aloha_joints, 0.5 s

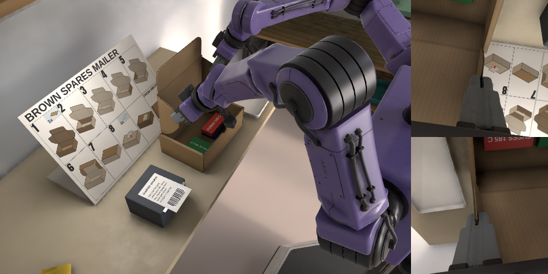R joints 117 33 75 97 -65 -84 78, 587 -89 192, 44 8 -89, -17 98 0, 2. L joints 162 5 24 117 -67 -29 91, 555 131 182, 65 3 -76, -5 100 0, 2. Torso joints 655. Base. Camera 105 604 794, 41 -54 -73, -81 -59 -2
[2.834, 0.085, 0.413, 2.050, -1.162, -0.511, 1.591, 0.02, 2.043, 0.579, 1.301, 1.687, -1.128, -1.472, 1.365, 0.02, 0.655, 0.000, 0.000, 0.000]

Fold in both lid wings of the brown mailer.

[2.899, -0.278, 0.454, 2.267, -1.935, -0.666, 2.906, 0.00, 2.090, 0.660, 1.172, 2.076, -1.674, -1.362, 1.921, 0.00, 0.656, 0.000, 0.000, 0.000]
